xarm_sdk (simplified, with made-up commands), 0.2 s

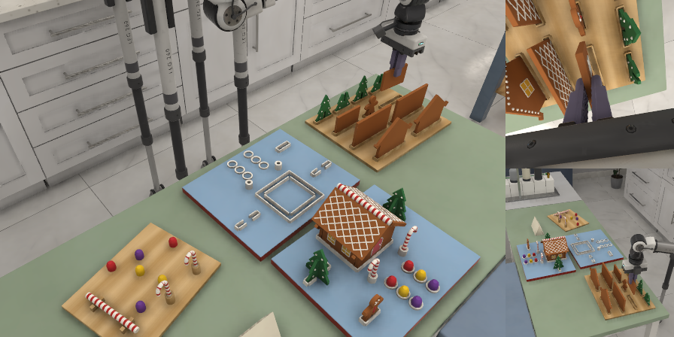R 699 243 134, 0 0 -100, -99 13 0, 7. Base. Camera 1254 -780 781, -55 48 -68, 66 75 0
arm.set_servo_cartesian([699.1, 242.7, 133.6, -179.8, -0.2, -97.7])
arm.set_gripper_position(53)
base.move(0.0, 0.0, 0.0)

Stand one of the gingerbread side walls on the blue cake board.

arm.set_servo_cartesian([707.6, 187.3, 159.6, -179.8, -0.2, -108.2])
arm.set_gripper_position(0)
base.move(-0.1, -0.2, 0.0)
